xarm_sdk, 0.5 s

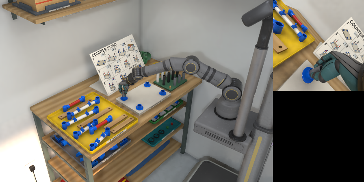R 665 208 65, 3 -2 -100, 99 -11 4, 14, tips 13 24 104, 18 50 105, 4 52 105. Base. Camera -291 1342 1097, 50 -66 -57, -80 -60 0
arm.set_servo_cartesian([665.4, 208.4, 65.2, 177.9, 0.9, 83.9])
arm.set_gripper_position(149)
arm.move_thumb(13.5, 24.4, 104.4)
arm.move_index(18.2, 50.4, 105.5)
arm.move_middle(3.5, 51.9, 105.0)
base.move(0.0, 0.0, 0.0)

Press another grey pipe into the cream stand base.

arm.set_servo_cartesian([662.7, 202.9, 94.5, 178.0, 1.0, 81.4])
arm.set_gripper_position(349)
arm.move_thumb(13.4, 15.9, 104.4)
arm.move_index(18.2, 61.7, 104.9)
arm.move_middle(3.5, 62.1, 104.8)
